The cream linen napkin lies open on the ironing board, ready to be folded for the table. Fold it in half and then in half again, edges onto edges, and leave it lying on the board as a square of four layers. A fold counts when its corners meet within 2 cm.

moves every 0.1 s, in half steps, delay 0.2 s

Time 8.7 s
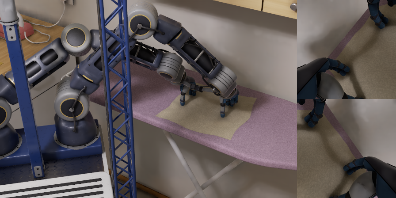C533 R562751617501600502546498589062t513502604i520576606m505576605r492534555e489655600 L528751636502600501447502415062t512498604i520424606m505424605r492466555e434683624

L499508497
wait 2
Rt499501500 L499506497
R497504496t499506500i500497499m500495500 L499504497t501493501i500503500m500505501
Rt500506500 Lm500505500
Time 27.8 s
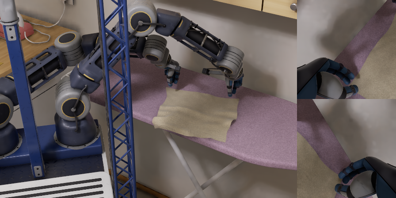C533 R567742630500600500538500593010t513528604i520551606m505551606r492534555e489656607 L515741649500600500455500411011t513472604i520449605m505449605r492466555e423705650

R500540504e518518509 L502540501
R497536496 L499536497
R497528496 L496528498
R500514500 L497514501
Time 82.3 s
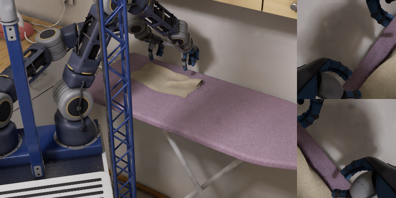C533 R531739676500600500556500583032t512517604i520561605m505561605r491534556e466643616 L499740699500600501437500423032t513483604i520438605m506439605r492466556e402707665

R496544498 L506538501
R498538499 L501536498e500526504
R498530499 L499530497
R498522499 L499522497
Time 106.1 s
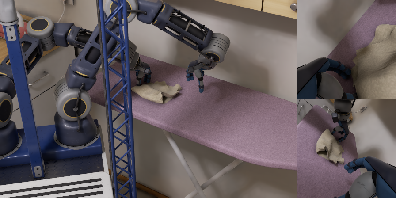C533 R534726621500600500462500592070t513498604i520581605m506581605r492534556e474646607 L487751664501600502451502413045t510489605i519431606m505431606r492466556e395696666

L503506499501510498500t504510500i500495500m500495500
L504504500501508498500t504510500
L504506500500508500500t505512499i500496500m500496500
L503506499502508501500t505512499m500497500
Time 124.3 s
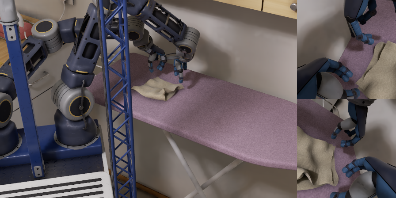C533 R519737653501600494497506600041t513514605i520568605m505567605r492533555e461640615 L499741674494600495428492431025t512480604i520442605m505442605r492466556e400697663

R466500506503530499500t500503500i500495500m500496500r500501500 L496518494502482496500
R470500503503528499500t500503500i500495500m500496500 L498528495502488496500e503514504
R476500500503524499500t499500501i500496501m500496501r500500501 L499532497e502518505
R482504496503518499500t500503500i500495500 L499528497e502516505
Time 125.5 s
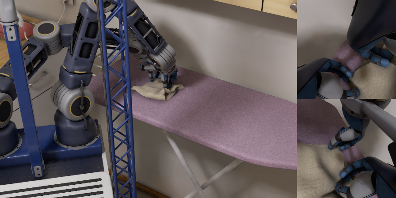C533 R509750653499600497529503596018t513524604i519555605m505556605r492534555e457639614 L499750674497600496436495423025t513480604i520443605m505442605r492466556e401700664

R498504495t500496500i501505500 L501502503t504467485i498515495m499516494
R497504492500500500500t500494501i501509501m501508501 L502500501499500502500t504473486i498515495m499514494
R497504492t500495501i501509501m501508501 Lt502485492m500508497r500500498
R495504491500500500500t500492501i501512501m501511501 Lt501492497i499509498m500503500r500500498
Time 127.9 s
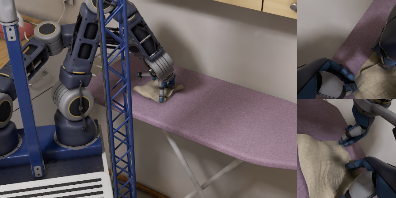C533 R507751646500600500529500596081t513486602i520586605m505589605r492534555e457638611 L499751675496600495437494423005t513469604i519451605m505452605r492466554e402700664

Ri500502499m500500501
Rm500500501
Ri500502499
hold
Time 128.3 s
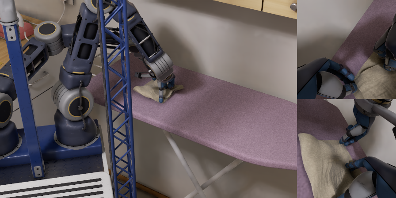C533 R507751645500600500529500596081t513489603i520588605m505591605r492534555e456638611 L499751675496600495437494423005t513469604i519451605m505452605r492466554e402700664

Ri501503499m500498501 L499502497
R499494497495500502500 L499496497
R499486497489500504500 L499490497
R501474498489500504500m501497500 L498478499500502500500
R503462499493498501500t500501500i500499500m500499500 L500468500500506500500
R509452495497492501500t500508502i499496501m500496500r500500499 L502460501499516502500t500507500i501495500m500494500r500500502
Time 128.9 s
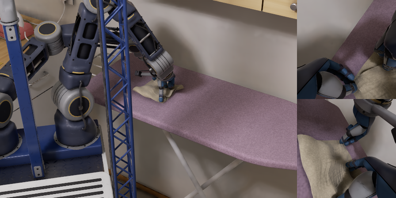C533 R507748645498600495529505596081t513489603i520590604m505589606r492534555e454637610 L499749675496600495436493423005t513469604i519451605m505452605r492466554e401699663

R514448493500486500500t499503501m500497500r499500500 L504460502498526504500e497498501
R520460496500480500500r500500501 L503470504496532503500i500496500r500500501
R524476496498474499500t500501500i500500499m500498500r500500501 L504484502496534503500t500502500i500499500m500499500
R530486497497470501500t500509502m500497500r500500499 L504490502498536504500
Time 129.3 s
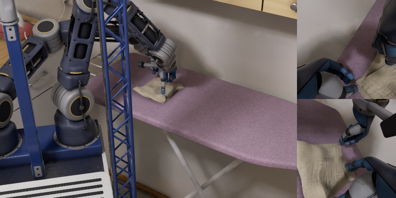C533 R509739645499600494521506597078t513494604i519583606m505586606r491534555e450636608 L500742676493600494426491433015t513474604i520446605m505447605r492466556e401698663

R534488498499468502500t500503500m500497500r500500499 L503490499498536504500t500499500
R535492501498466499500i501502499 L503494499498536504500t500494499i500502499m500502499r500500499
R538492500498464499500t500499499i501502499m500498500r500500501 L503494499498536504500t500499500i500501500m500499500r500501500e508520502
R535494501498468499500i501503499 L501496498498530504500t501492498i499504499m500504499r500500499
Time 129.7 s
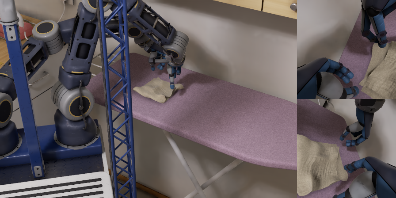C533 R516736645500600492499508600070t512498605i519580607m505583606r491534555e458639612 L500740676489599495412488455016t513475604i520446605m505446605r492466556e401700664

R528496502498474499500i500503498 L498496499498522504500t502484494i499508498m499508497r500500498
R523498502498476499500i500504498 L500496500501520503500t503477490i498512496m499511495
R522498500498478499500t500503501i500507499m500499500 L501498498501520503500t499503501i500498501m500498501r500500501
R513498500500488500500t500514501i500502500m500494500r500500498 L499498497499520502500t499508503i500497501m501496502r500499499
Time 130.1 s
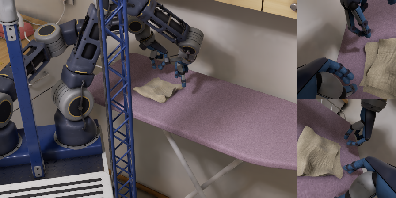C533 R523736645503600490477510597070t513498605i520579607m505582606r491534556e465642615 L501739677486599496405485474000t514462601i519452604m505452603r492466554e403703664

R504498500500496500500t500499500i500502499m500499500r500500499 L499496497499520502500t499511504i501496501m501495503r500500502
Rt500496499i500499499m500501500 L499496497501518503500t499508503i501499501
Ri500499499r500500501 L499498497501518503500t500505502
L498498499499512502500
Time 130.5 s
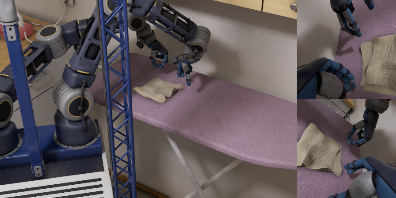C533 R526736646503599490469511594065t513503605i520582606m505579606r491534555e468644616 L501739677484599498402484489006t513468603i520449605m505450604r492466554e405704663

hold
hold
R478504481 L494502484501500503500
R458510467 L490508471501500507500e496502503
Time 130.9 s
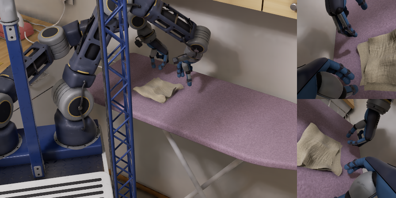C533 R526736646503599490469511594070t512498604i520581605m505580606r491534556e468644616 L501739677482598499402482496010t513472604i520449605m506449605r492466556e406704663

R458516467 L487512472501500507500e496506505
R468522474 L491516478500500504500
R480530482 L493522486
R487534490 L498528490499500502500
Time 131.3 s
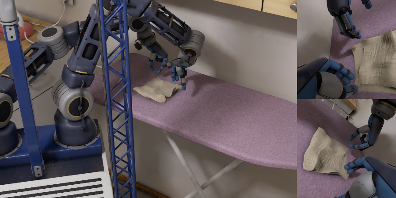C533 R518740640504599490469510594070t512498604i520581605m505581606r491534556e464641613 L499742672478598500403478496010t513472604i520450605m506449605r492466556e404705663

R494536495 L498528495
R497532496 L500524496
R499524497 L499520497
R501518498 L499514497
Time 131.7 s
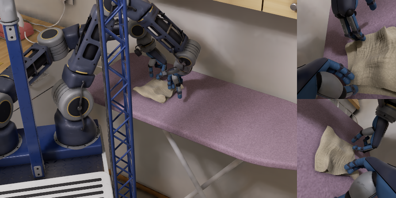C533 R517747639503599490469511594070t512498604i520581605m505581606r491534556e467643614 L498748671477597499403477496010t513472604i520450605m506449605r492466556e404707664

R500510500 L498506499
R501502503 L497502501i500499500
R505500504m500501500 L495500502
R506500507 L494500504
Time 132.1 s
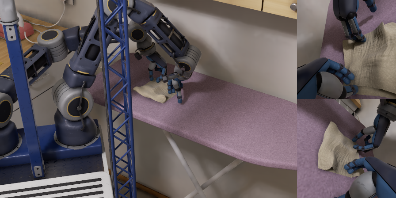C533 R517749639503599491469510594070t512498604i520581605m505580605r491534556e469644614 L498750671478597499403478496010t513472604i520450605m506449605r492466556e404708665

R508500511 L491500505
R509500513m499503500 L490500506
R509500513 L490500506i500498501
R507500512 L492500507
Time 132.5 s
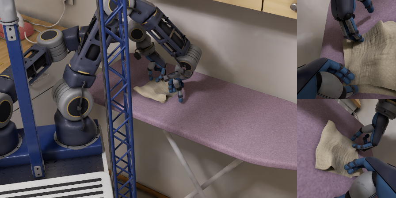C533 R518749641503599490469510594070t512498604i520581605m506580605r491534556e470645616 L497750672478597499403478496010t513472604i520450605m506449605r492466556e402708665

R507500512i500501500 L493500506
R506500512m499503501 L493502506
R505500509 L494502504
R504500506 L495500502
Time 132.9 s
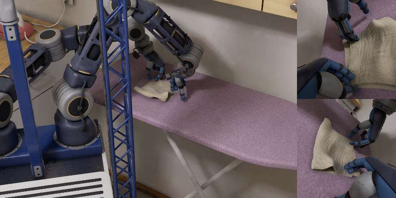C533 R520749644503599490469510594070t512498604i520581606m505580605r491534556e471646617 L496750673478597499403478496010t513472604i520449606m506449605r492466556e401708666

R501492503 L496494500e497504501
R500484500 L496488498e500502500
R499468497 L499476497
R499456497m501499500 L499464497i500501499
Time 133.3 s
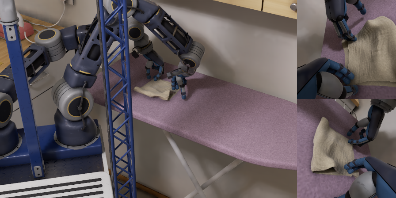C533 R521749645503599490469510594071t512498604i520581606m505582606r491534556e470646617 L495749674477597499403477496011t513472604i520448606m506449605r492466556e401708666

R504456497 L500464500
R508462497 L503470504501498498500
R514468493m500499500 L508474506500500496500
R521470492 L510476511500500496500
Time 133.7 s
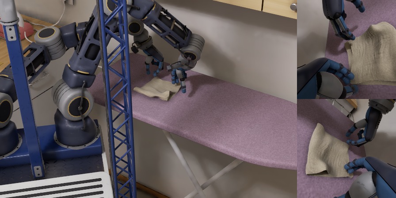C533 R522740645504599490469511594071t512498604i520581606m505582606r491534556e467643615 L496742674478597499403478496010t513472604i520449605m506449605r492466556e402704665

R528474491 L513478515501500494500
R530480492 L513482515501500494500
R520490494 L509488509
R506496496 L504494502501500498500
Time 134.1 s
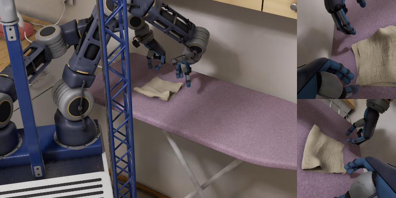C533 R527735644503599490469511594071t512498604i520581606m505581606r491534556e468644615 L498738677481598499402481496010t513472604i520449605m506449605r492466556e404703663

hold
hold
R488498501502514501500t500501500m500501499
R479498503502530501500t500506501i500498501m500498500r500500499
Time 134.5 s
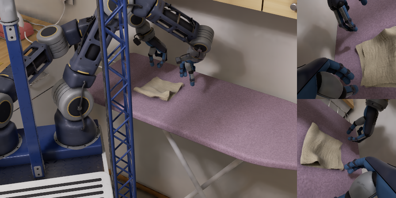C533 R528734644503599490469511594071t512498604i520581606m505581606r491534556e469644615 L499738678482598499402482496010t513472604i520449605m506449605r492466556e404703663

R475500501504536500500t500501500i500498500m500498500r501500500
R475502501504534500500t500507501i500497500m500497500r500500499
R475502501503532499500t500499500i500499500m500499500r500500501
R477502502503534499500t500505500m500497500r500500499
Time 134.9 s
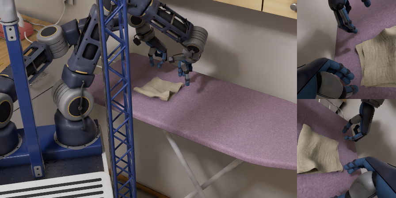C533 R524735644501600492492508599065t513501605i520579606m505579606r492534555e462641613 L499738678482598499402482496010t513472604i520449605m506449605r492466556e404703663

R475502501504534500500t500496500i500502500m500500499r500500501
R474504503504534500500t500504500i500498500m500497500r500500499 L497498496
R474506503504536500500t500498499i500499499m500501500r500500501 L494502493
R474506503504536500500t500505500i500499500m500496500r500500499 L493506488501500503500
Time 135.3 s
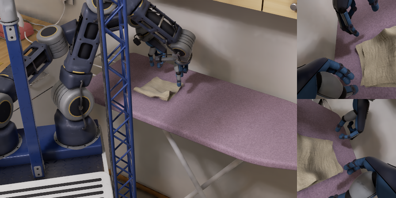C533 R519736645499600494514506599064t513502605i520580606m505578605r492534555e455638610 L499738678482598499402482496010t513472604i520449605m506449605r492466556e404703663

R474508503503534499500t500497499i500500499m500501500r500500501 L489512481499500506500e494508504
R477510502503532499500m500501500 L488516479499500506500e497510505
R484514501503526499500 L489520481500500504500
R489516499503518499500 L490524484500500504500
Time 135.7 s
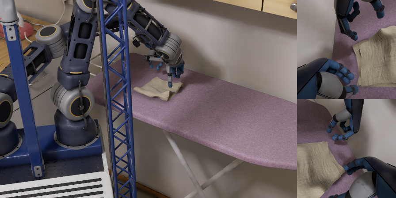C533 R513738647499600497542503591062t513502605i520578605m505577605r492534556e448635608 L497740675479598499402479496010t513472604i520449605m506449605r492466556e403704664

R495528497501512498500 L494530490
R497538496 L498532495
R498540499500502500500 L499528497
R499534497 L499522497
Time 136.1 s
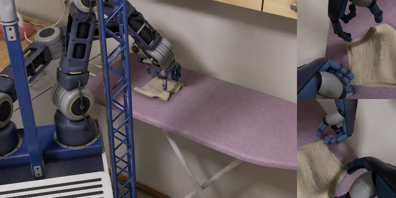C533 R512744647499600498551502586064t512501604i520578605m505578605r492534556e450636609 L496747673477597499403477496010t513472604i520449605m506449605r492466556e402707665

R501526498 L499512497
R499518497
R499510497
Li500499501
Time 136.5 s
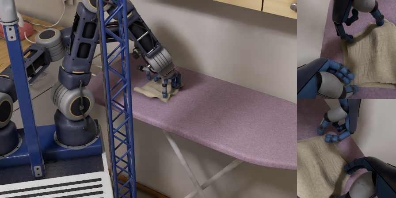C533 R512750647499600498551502586064t512501604i520578605m505578605r492534556e455638612 L496750673477597499403477496010t513472604i520450605m506449605r492466556e401708666

R498502499i500500501
R498502499t500498501i500502501m500503501
R500502500i500503501
R499502502t500496501i500506500m500506501
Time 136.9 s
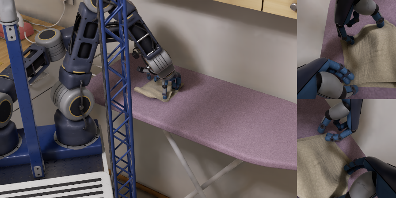C533 R512750647499600499551501586065t512500604i520577606m505578605r492534556e455638612 L496750673478597499403478496010t513472604i520450605m506449605r492466556e401708666

R501504503i500506499m500506500
R502504505t501495499i500508499m500509500
Rt501496499m500510500 Li500498501
R501502503t501494498i500507498m500513500
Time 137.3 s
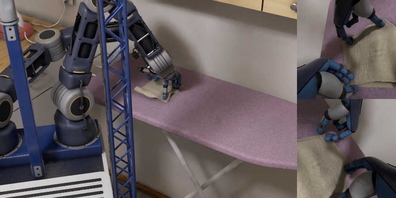C533 R513750648499600499551501586073t513496605i520583606m505580605r492534556e456638612 L496750673478597499403478496010t513472604i520450605m506449605r492466556e401708666

R503496504t500495498m500513499
R503488504t500494498i500501499m500512499 Li501498500
R501472503i500501500m500508499 L498494499
R500456500t500500501m500498500 L498484499t500501500i501496500m500499500
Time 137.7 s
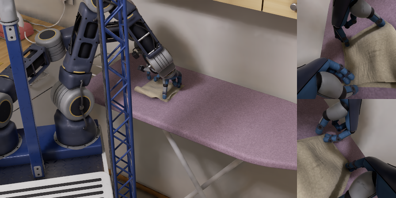C533 R513749649499600498551502586081t513490603i520587605m505593605r492534556e455638612 L496750673478597499403478496010t513472604i520450605m506449605r492466556e401708666

R502446496500494500500t500503501i500501500m500494501 L499468497501500498500e501492498
R504442491497488501500m500494501 L499456497500500496500t500502500i500498500m500498501
R508446484497484501500m500496500 L498456499501500494500i499500500
R510454483499482502500m500498500 L496458503501500494500t500504500i499498500m500497500
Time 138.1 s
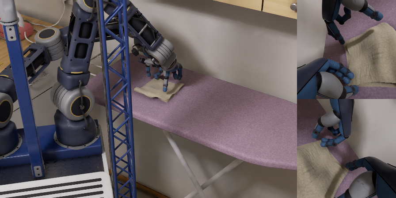C533 R514739648499600497547503588081t513490603i520587605m505590605r492534556e449636608 L496744673479598499402479496013t513473604i521446605m506448605r492466556e401706665

R514460480499478502500 L494462504501500494500t500503500m500497500
R517462479497476501500 L490464506502500492500t500505500i500496500m500495500
R518464475498474499500 L489464510500500491500
R521468475500470500500 L487466514500500491500t500505500i500495500m500495500e480498508
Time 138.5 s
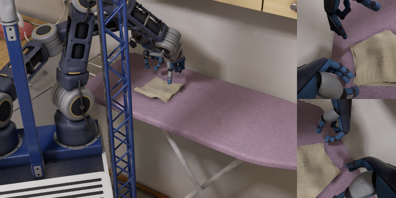C533 R517729644499600495531505595081t513491604i520586605m505588605r492534556e448635606 L495735674485599500401485496022t513478605i520443605m506443605r492466556e398702666

R526474473500468500500 L485470517500500491500t500504500i500496500m500496500
R526478473500468500500 L482474518501500489500t500505500i500495500m500496500
R524486474500472500500 L483478516500500491500t500506500i500495500m500495500
R521492479500476500500 L487486514501500494500i500496500
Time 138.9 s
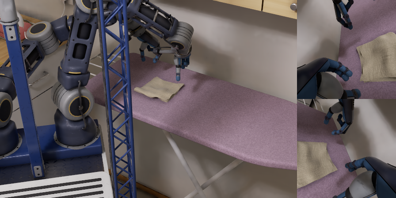C533 R523724639500600495508505600081t513491604i520586605m505588605r492534556e453636607 L492729679492600500400492496032t512483605i520438605m506438605r492466556e393701668

R519494483500480500500 L490490513501500494500
R517494484500482500500 L489490510501500494500
R510496489 L493492506
R503498495500496500500
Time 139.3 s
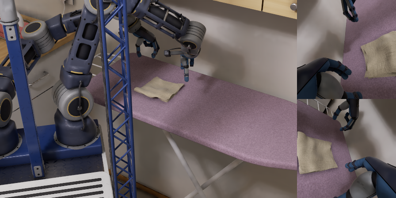C533 R526723635501600495494505600081t513492604i520586605m505588605r492534556e459639609 L490728681496600500400496496039t512487604i520435606m506435605r492466556e389701669

hold
hold
hold
hold
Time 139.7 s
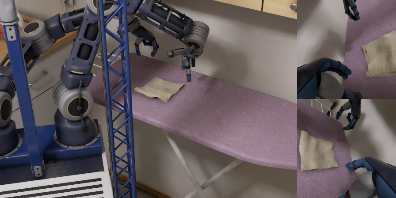C533 R527723635501600495492505600081t513491604i520586605m505588605r492534556e460639609 L490727682496600500400496496039t512487604i520435605m506435605r492466556e389701669

hold
hold
hold
hold
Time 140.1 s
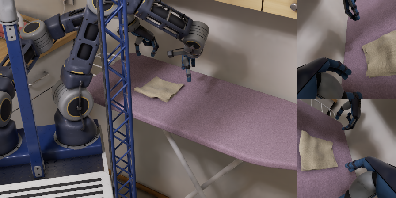C533 R527723635501600495492505600081t513491604i520586605m505588605r492534556e460639609 L490727682496600500400496496039t512487604i520435606m506435605r492466556e389701669

hold
hold
hold
hold
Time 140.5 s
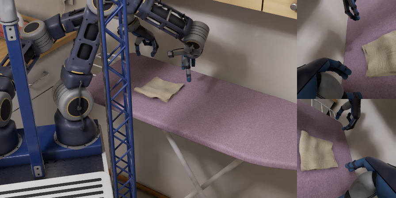C533 R527723635501600495492505600081t513491604i520586605m505588605r492534556e460639609 L490727682496600500400496496039t512487604i520435606m506435605r492466556e389701669

done
